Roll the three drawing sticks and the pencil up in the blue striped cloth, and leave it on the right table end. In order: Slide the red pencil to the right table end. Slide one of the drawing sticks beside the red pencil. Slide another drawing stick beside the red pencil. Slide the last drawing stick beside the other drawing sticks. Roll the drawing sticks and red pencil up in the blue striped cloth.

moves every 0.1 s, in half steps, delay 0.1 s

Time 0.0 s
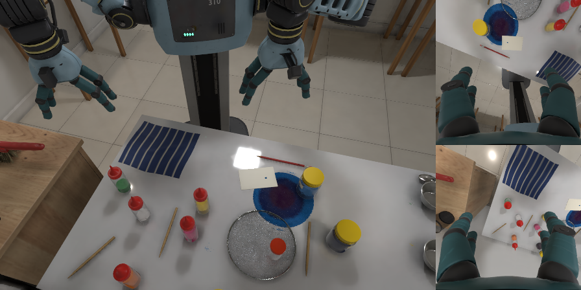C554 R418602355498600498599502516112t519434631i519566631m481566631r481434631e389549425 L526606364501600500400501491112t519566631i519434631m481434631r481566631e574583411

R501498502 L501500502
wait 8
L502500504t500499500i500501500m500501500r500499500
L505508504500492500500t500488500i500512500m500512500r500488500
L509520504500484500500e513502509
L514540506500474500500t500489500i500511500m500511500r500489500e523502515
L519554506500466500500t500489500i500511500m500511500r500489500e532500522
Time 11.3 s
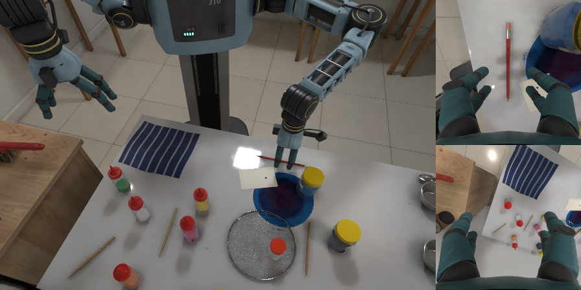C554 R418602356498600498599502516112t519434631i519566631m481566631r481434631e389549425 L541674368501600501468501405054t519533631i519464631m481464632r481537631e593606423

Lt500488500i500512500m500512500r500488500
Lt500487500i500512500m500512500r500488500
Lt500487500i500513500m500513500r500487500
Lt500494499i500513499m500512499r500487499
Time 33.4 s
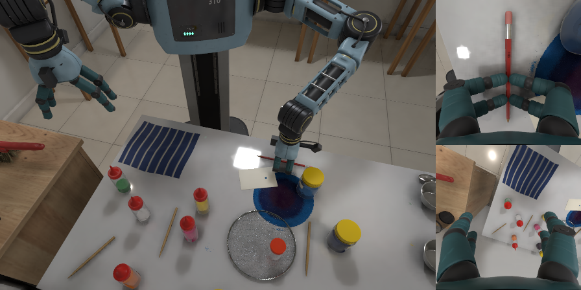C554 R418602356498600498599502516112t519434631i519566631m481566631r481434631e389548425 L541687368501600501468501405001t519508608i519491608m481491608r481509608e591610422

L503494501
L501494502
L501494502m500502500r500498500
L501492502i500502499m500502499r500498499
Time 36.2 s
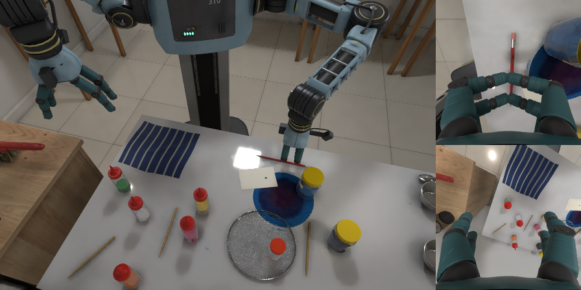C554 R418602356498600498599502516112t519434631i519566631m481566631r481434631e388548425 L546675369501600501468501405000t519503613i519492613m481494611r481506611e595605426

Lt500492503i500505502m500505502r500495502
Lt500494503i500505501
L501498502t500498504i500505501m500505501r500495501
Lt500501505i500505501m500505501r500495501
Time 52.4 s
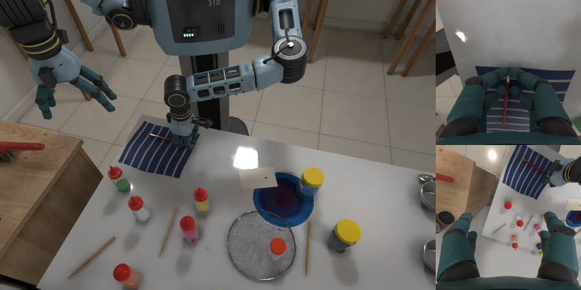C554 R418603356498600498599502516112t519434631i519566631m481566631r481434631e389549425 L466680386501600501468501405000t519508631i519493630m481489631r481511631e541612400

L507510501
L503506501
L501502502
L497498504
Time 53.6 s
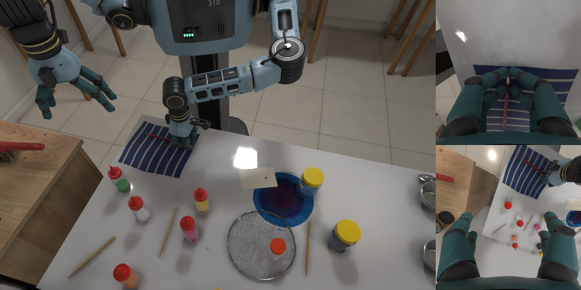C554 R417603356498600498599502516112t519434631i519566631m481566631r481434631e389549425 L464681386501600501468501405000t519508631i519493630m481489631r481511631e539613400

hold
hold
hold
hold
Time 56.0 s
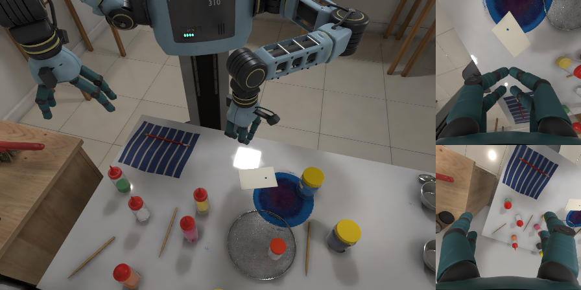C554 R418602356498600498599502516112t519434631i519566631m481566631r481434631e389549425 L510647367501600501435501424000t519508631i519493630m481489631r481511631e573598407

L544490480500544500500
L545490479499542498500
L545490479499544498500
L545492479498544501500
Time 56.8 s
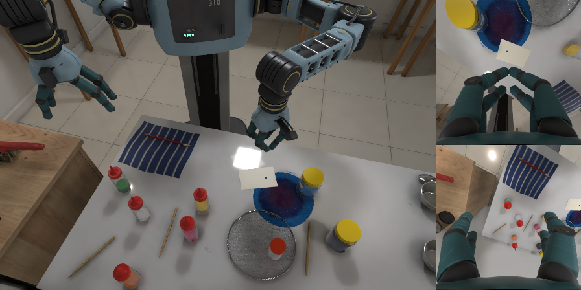C554 R418602356498600498599502516112t519434631i519566631m481566631r481434631e389549425 L526644359501600500406501466000t519508631i519493630m481489631r481511631e579598411

L546490481499544498500
L545490479499544498500
L545490477498544501500
L543490478498544501500
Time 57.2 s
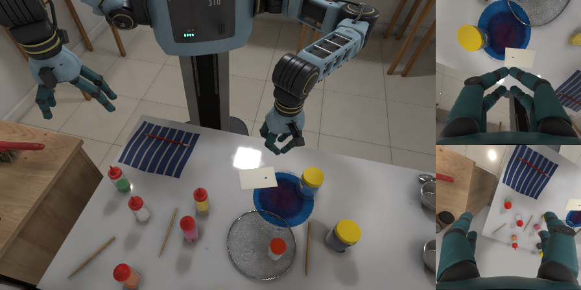C554 R418602356498600498599502516112t519434631i519566631m481566631r481434631e389549425 L535643354501600500400501494000t519508631i519493630m481489631r481511631e580597412

L541490479500544500500
L544490480499542498500
L542492481499542498500
L537494484500536500500
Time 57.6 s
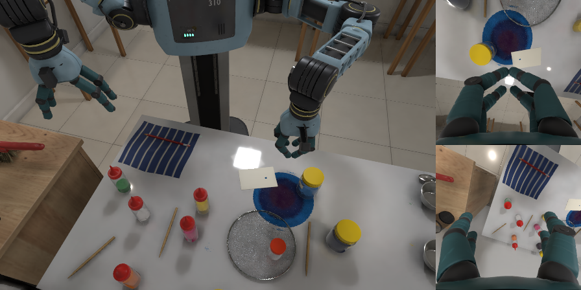C554 R418602356498600498599502516112t519434631i519566631m481566631r481434631e389549425 L541641350501600500401501516000t519508631i519493630m481489631r481511631e581597412

L529496487500528500500
L519496493500518500500
hold
hold
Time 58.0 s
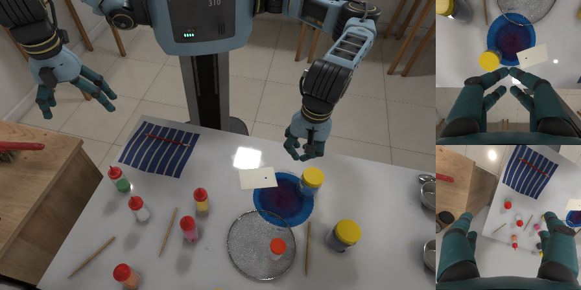C554 R418602356498600498599502516112t519434631i519566631m481566631r481434631e389549425 L546641348501600500405501531000t519508631i519493630m481489631r481511631e581597412

hold
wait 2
R497498504499500498500
R489498510499500494500
R477498516501500484500e473504518
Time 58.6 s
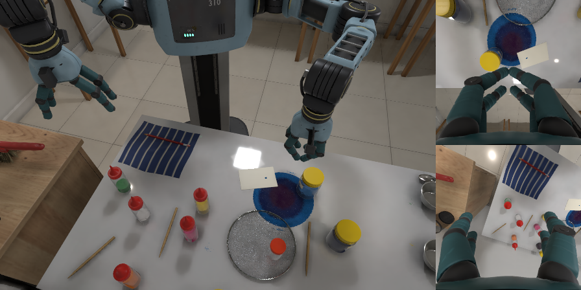C554 R418602356498600498599502516112t519434631i519566631m481566631r481434631e389549426 L546641347501600500405501532000t519508631i519493630m481489631r481511631e581596412

R465500524501500475500e459512530
R458504533501498463500e443522543
R458510542500496453500e430538552
R465516550499492440500e417556558
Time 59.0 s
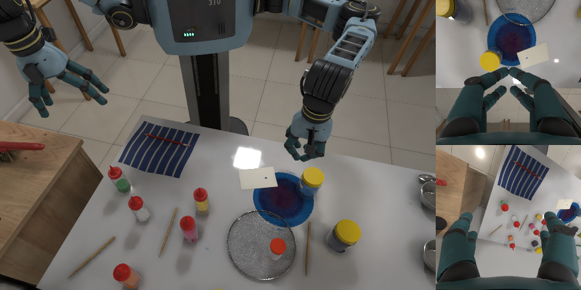C554 R412603360514599498598486516112t519434631i519566631m481566631r481434631e382551431 L546641348501600500405501532000t519508631i519493630m481489631r481511631e581596412

R483522554495486428500e412578561
R507524557491478417500e411600555
R538522557488470407500e418624542
R565516552481460402500e429642523
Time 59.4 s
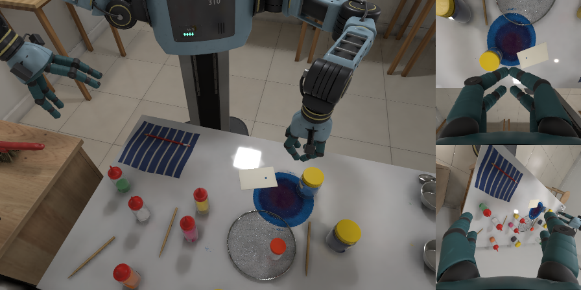C554 R411607368554584497582448525112t519434631i519566631m481566631r481434631e367563442 L546641348501600500405501532000t519508631i519493630m481489631r481511631e581596412

R584510545471452405500e445656499
R592510534460446413500e465658471
R591516519447440431500e487652444
R590530501432438451500e507642418
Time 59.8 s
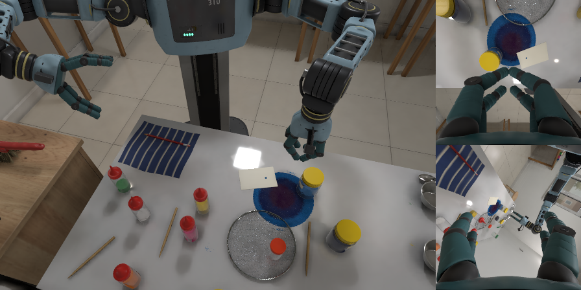C554 R425610374589545506535424554112t519434631i519566631m481566631r481434631e357587444 L546641348501600500405501532000t519508631i519493630m481489631r481511631e581596412

R592542487422436470500e529612398
R604550478414432486500e549578381
R615550479410426499500e564542371
R622548480406422510500e577508369
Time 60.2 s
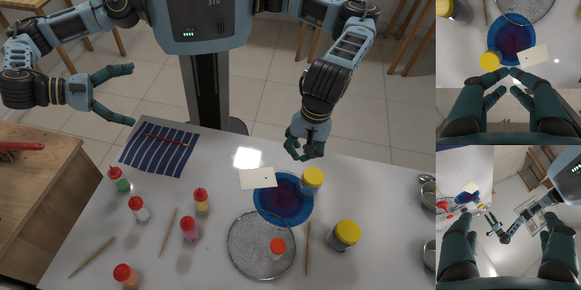C554 R441617370590536524495454589112t519434631i519566631m481566631r481434631e360608429 L546641347501600500405501532000t519508631i519493630m481489631r481511631e581596412

R620544484405420517500e587478372
R609540485407418525500e592450386
R594534481409418533500e597426401 Le496500497
R573528476412420538500e596410419
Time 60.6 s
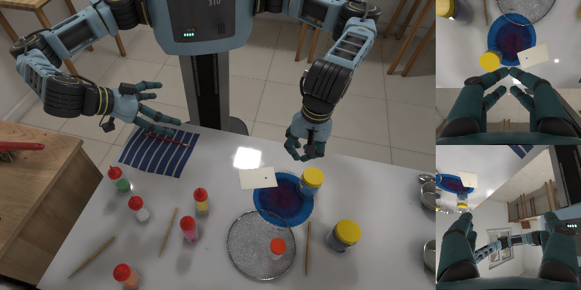C554 R462624367570560538452501588112t519434631i519566631m481566631r481434631e373607407 L546641347501600500405501532000t519508631i519493630m481489631r481511631e581596413

R552518471417426545500e592402439
R533508463424432545500e586400458
R515498459434440547500e579402475
R502490456442448545500e570410487
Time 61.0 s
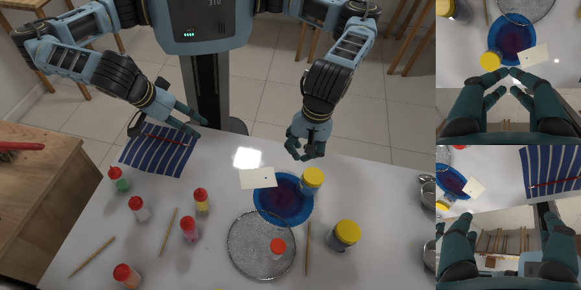C554 R471627362536589527417518553112t519434631i519566631m481566631r481434631e389592395 L546641347501600500405501532000t519508631i519493630m481489631r481511631e581596413

R494484458449458542500e559422497
R490480463460468536500e548436502
R489480470470478529500e536452504
R490484480481486519500e524468503
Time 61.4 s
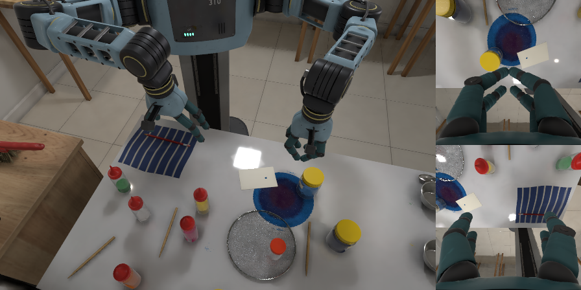C554 R470625355509599507404507527112t519434631i519566631m481566631r481434631e399578393 L546641348501600500405501532000t519508631i519493630m481489631r481511631e581596413

hold
R496496497
hold
R498498501498500501500
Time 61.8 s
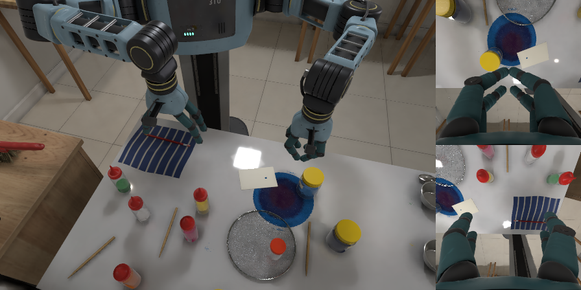C554 R469624353503600501402502522112t519434631i519566631m481566631r481434631e402574394 L546641347501600500405501532000t519508631i519493630m481489631r481511631e581596413

hold
hold
R498516501t500509500i500491500m500491500r500509500
R498536501t500512500i500488500m500488500r500512500
R496562502t500511500i500489500m500489500r500511500
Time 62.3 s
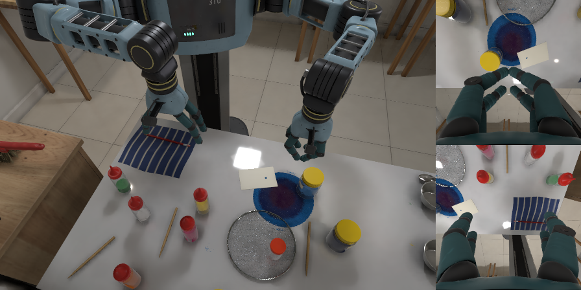C554 R469624352502600501402502522112t519436631i519564631m481564631r481435631e402574394 L546641348501600500405501532000t519508631i519493630m481489631r481511631e581596413

R498582501t500511499i500489499m500489499r500511499
R499596503t500511500i500489500m500489500r500511500
R499600503t500511500i500489500m500489500r500511500
R498602501t500512500i500488500m500488500r500512500
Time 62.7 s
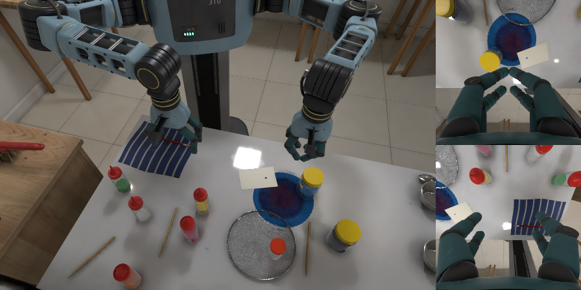C554 R469637352502600501402502522083t519451631i519550631m481550631r481450631e401579392 L546641347501600500405501532000t519508631i519493630m481489631r481511631e581596413

R497600499t500512500i500489500m500489500r500511500
R495600494t500512500i500489500m500489500r500511500e506538490
R494598488t500512500i500488500m500488500r500512500
R489596479t500512500i500488500m500488500r500512500
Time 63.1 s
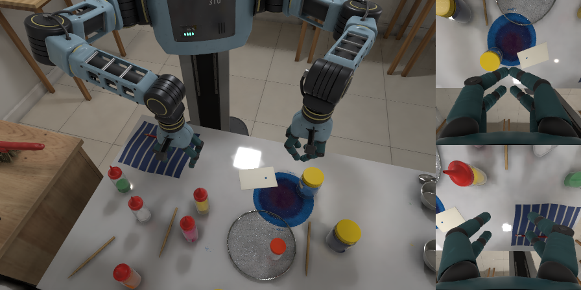C554 R469654352502600501402502522056t519466631i519537631m481537631r481463631e402586390 L546641347501600500405501532000t519508631i519493630m481489631r481511631e581596413

R486588473t500511500i500488500m500488500r500512500
R486572469t500505500i500489500m500489500r500511500
R489554470t500504500i500494500m500494500r500506500
R491532478t500503499i500497499m500497499r500503499
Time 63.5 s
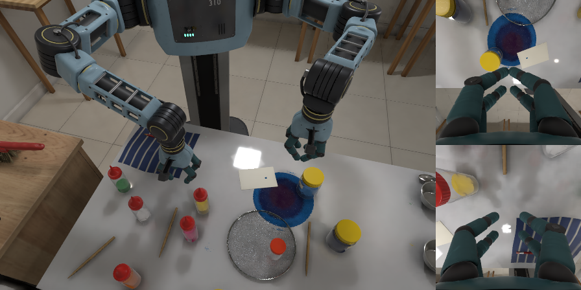C554 R467669347502600502402502522030t519478631i519524631m481524631r481476631e404593388 L546641347501600500405501532000t519508631i519493630m481489631r481511631e581596413

Rt500507498i500492497m500492497r500508497
R498504496t500501500i500499500m500499500r500501500
Rt500498500
Rt500497501i500502501m500502501r500498501
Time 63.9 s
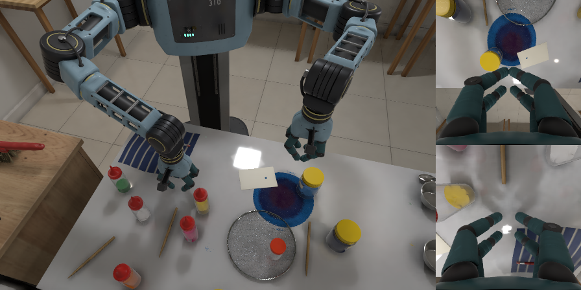C554 R466673344502600501402502522019t519483630i519518630m481518630r481482630e405595388 L546641347501600500405501532000t519508631i519493630m481489631r481511631e581596413

hold
R499498503
hold
R498502496
R497506490500502500500
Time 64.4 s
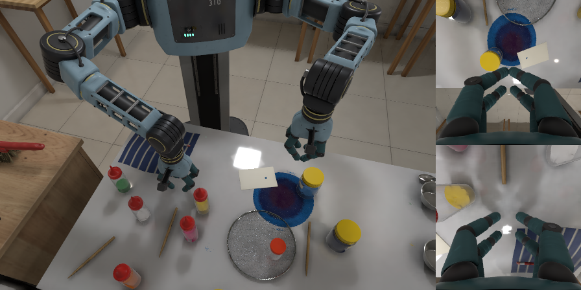C554 R466673344502600501402502522024t519480631i519520631m481520631r481480631e405595388 L546641347501600500405501532000t519508631i519493630m481489631r481511631e581596413

R494510480500504500500
R492514475
R490514471499504498500
R491512469499504498500
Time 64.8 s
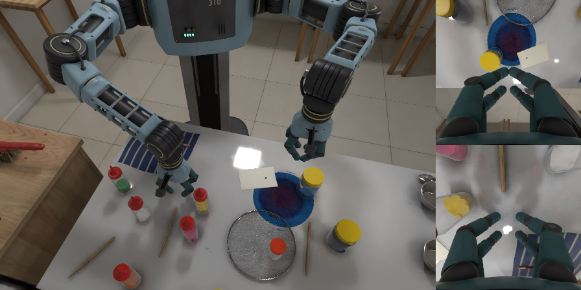C554 R465675341502600501403502523024t519480631i519520631m481520631r481480631e406597387 L546641347501600500405501532000t519508631i519493630m481489631r481511631e581596413

R490510467
R492508466
R492504466
R492502466
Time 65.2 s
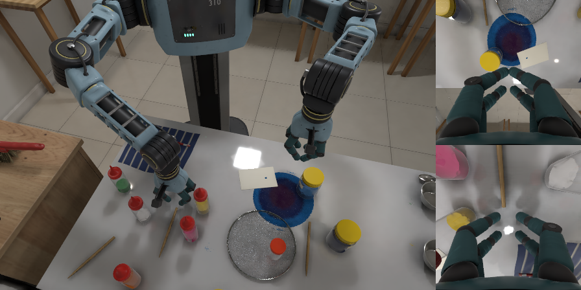C554 R464677335503600501403503525024t519480631i519520631m481520631r481480631e408599387 L546641347501600500405501532000t519508631i519493630m481489631r481511631e581596413

R491506469498500501500
R492510471
R495512478
R498514487
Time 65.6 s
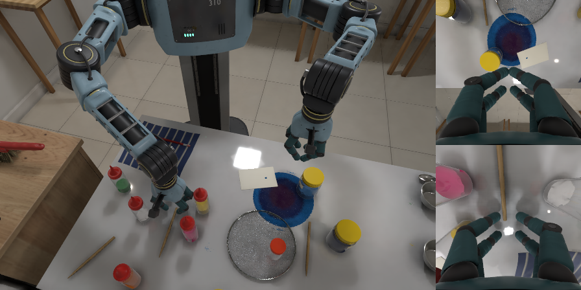C554 R462679329503600501403502525024t519480631i519520631m481520631r481480631e412601386 L546641347501600500405501532000t519508631i519493630m481489631r481511631e581596413

R500510496
hold
hold
hold
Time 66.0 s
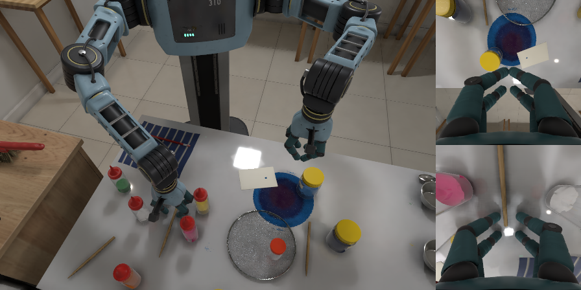C554 R462680328503600501403502525023t519480631i519520631m481520631r481480631e413603386 L546641348501600500405501532000t519508631i519493630m481489631r481511631e581596413

R498502501t500505500i500495500m500495500r500505500
hold
hold
Rt500505500i500495500m500495500r500505500
R499504503t500505500i500495500m500495500r500505500
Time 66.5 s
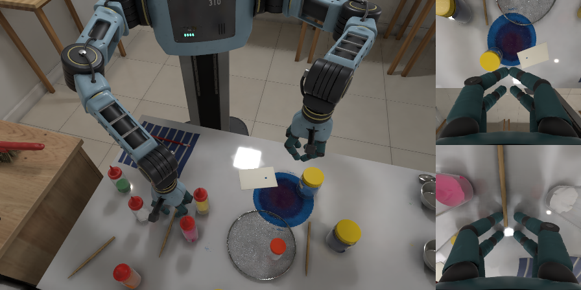C554 R462680328503600501403502525015t519485631i519516631m481516631r481484631e413603386 L546641348501600500405501532000t519508631i519493630m481489631r481511631e581596413

Rt500505500
Rt500505500i500495500m500495500r500505500
Rt500505500i500495500m500496500r500505500
Rt500505500m500496500
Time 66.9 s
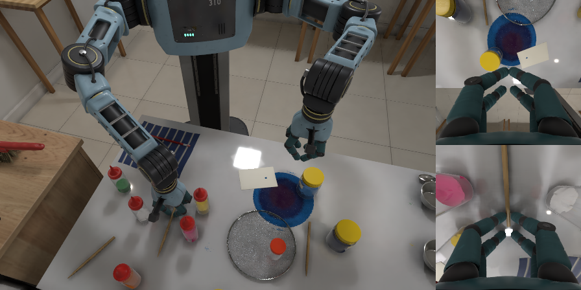C554 R462680328503600500403502525005t519490631i519511631m481512631r481489631e413603386 L546641348501600500405501532000t519508631i519493630m481489631r481511631e581596413

Rt500499500i500501500m500496500r500505500
Rt500499500m500496500r500504500
Rt500502499i500497499m500498499r500502499
R499504507t500506498i500491497m500494497r500506497
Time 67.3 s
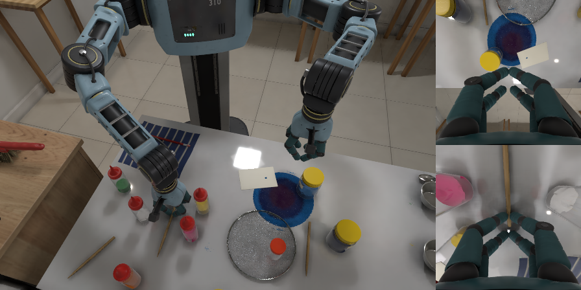C554 R462680328503600500403502525003t519492631i519510631m481508631r481493631e413603386 L547641348501600500405501532000t519508631i519493630m481489631r481511631e581596413

R501504515t500507497i500490496m500493496r500507496
R502502526t500506498
R506500538
R508500547i500493497
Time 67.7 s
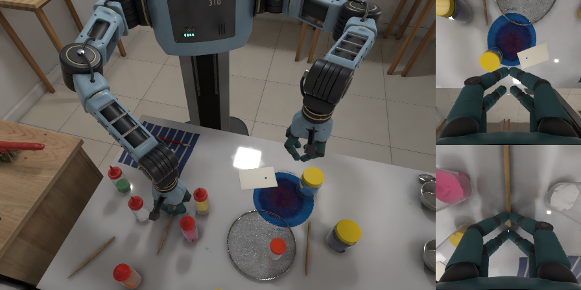C554 R463680330503600500403502525000t519494631i519508630m481506630r481494630e411602386 L546641347501600500405501532000t519508631i519493630m481489631r481511631e581596413

R510500551
R513502552
R514504554
R514504549e494492501
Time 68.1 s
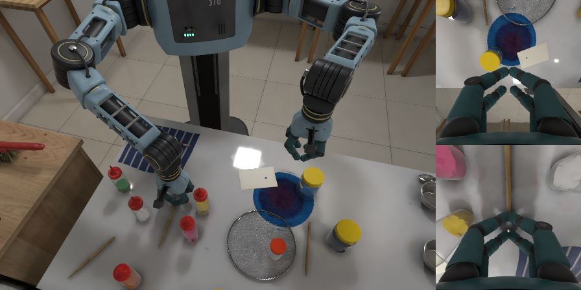C554 R464680336503600500403503525000t519496630i519506629m481507630r481494630e408600387 L546641348501600500405501532000t519508631i519493630m481489631r481511631e581596413

R509502540e496488502
R507500528e498492501 Le500498500
R505498518
Ri500494498
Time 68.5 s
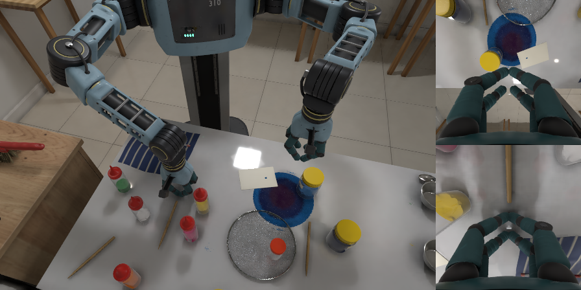C554 R467680343503600500403502525000t519495630i519507630m481506630r481494630e407598387 L546641348501600500405501532000t519508631i519493630m481489631r481511631e581596413

R500500504m500494498
hold
hold
R495496496t500503498i500495498m500495498r500505498
R493492486t500498499i500500499m500500499r500499499
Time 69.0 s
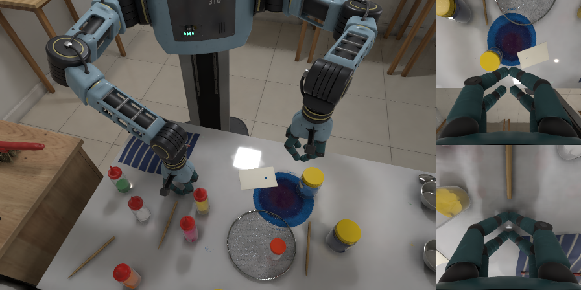C554 R467680344503600501403502525000t519495631i519507630m481507630r481494630e407598387 L546641348501600500405501532000t519508631i519493630m481489631r481511631e581596413

R490488471t500493501i500506501m500506501r500493501
R487488462t500492501i500508501m500508501r500492501
R485492454r500493501
R483496450
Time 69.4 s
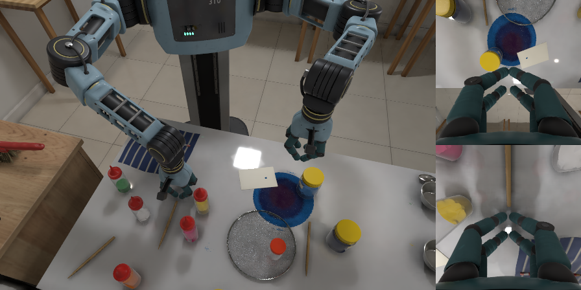C554 R466679340503600501403502525005t519489631i519511630m481511631r481490630e407598387 L546641347501600500405501532000t519508631i519493630m481489631r481511631e581595413

R483498450
R485500454t500499500
R488506463
R492512475
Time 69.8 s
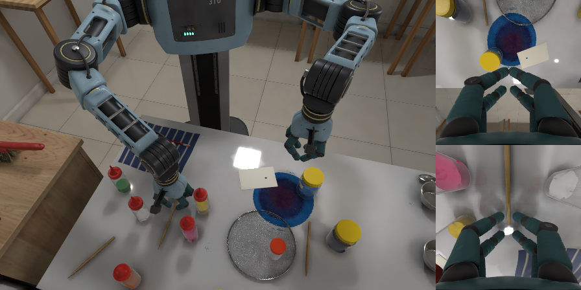C554 R463678331503600501403502525013t519486631i519515631m481515631r481486631e411600386 L546641347501600500405501532000t519508631i519493630m481489631r481511631e581595413

R495510487
hold
hold
hold
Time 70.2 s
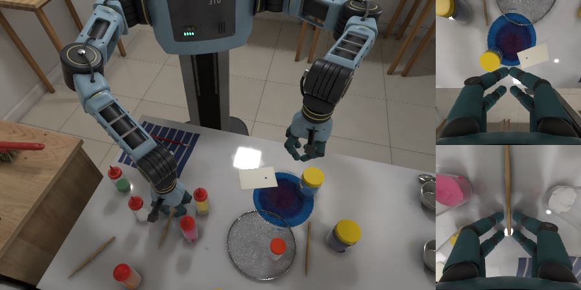C554 R462680328503600501403502525013t519486631i519515631m481515631r481485631e413602386 L546641348501600500405501532000t519508631i519493630m481489631r481511631e581595413

Rt500505500i500495500m500495500r500505500
hold
Rt500505500m500495500
Rt500505500i500495500m500495500r500505500
Rt500505500i500495500m500495500r500505500
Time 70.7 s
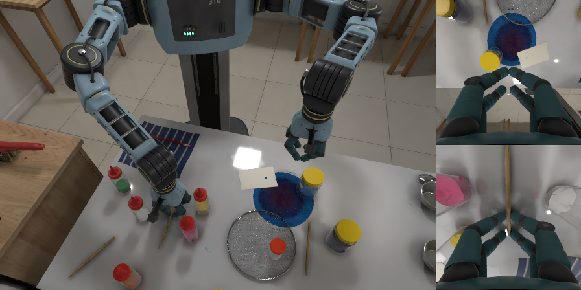C554 R462680328503600501403502525004t519490631i519510631m481510631r481490631e413602386 L546641348501600500405501532000t519508631i519493630m481489631r481511631e581596413

Rt500505500i500495500m500495500r500505500
Rt500502499i500497499m500497499r500502499
Rm500497498
hold
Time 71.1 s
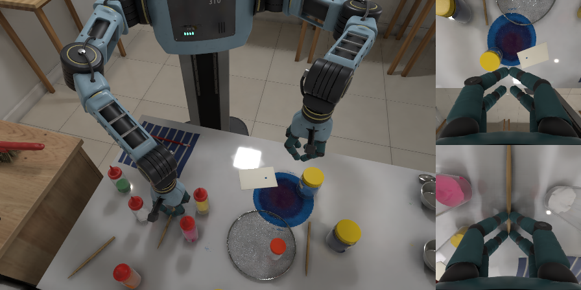C554 R462680328503600501403502525000t519493632i519509632m481509632r481492632e413602386 L546641348501600500405501532000t519508631i519493630m481489631r481511631e581595413

hold
hold
R508502534
R516502566
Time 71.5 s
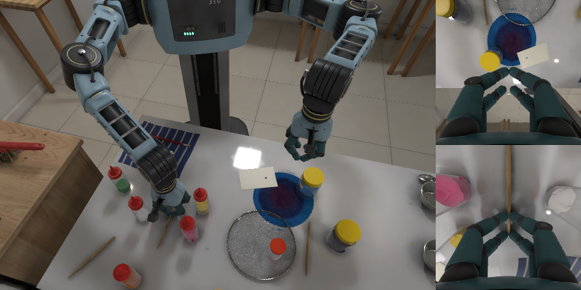C554 R462680328503600501403502525000t519492631i519509631m481508631r481492631e413602386 L546641348501600500405501532000t519508631i519493630m481489631r481511631e581596413

R527504596
R530504603
R523504580
hold
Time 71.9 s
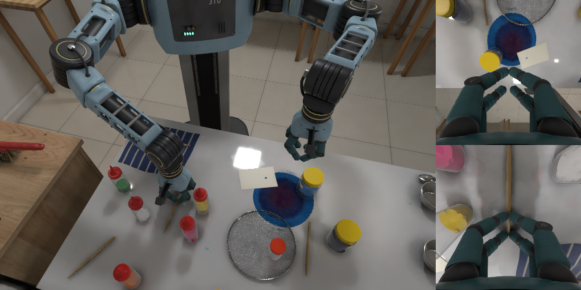C554 R466680340502600500403502525000t519492631i519509631m481508631r481492631e407599387 L546641348501600500405501532000t519508631i519493630m481489631r481511631e581595413

hold
R502504508
hold
hold
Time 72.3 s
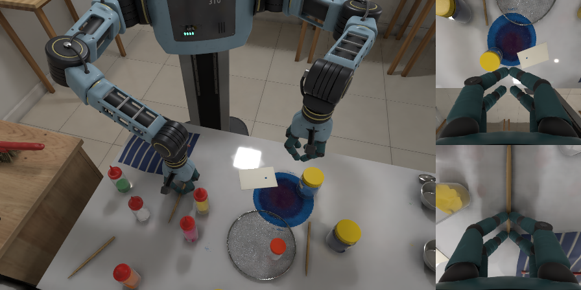C554 R468680345503600500403502525000t519492631i519509631m481508631r481492631e406598387 L546641347501600500405501532000t519508631i519493630m481489631r481511631e581596413

R502496508
R505488509
R504488507
Rr500502499
hold
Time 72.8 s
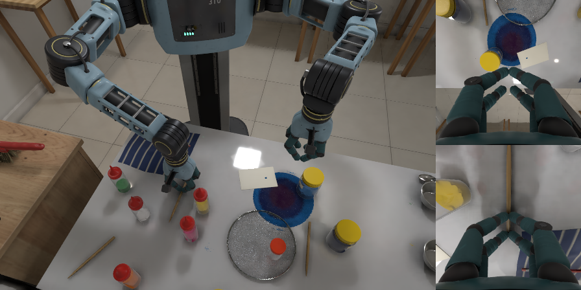C554 R468679346503600501403502525000t519493631i519508631m481507630r481492631e406598387 L546641347501600500405501532000t519508631i519493630m481489631r481511631e581596413

hold
R499498503
hold
hold
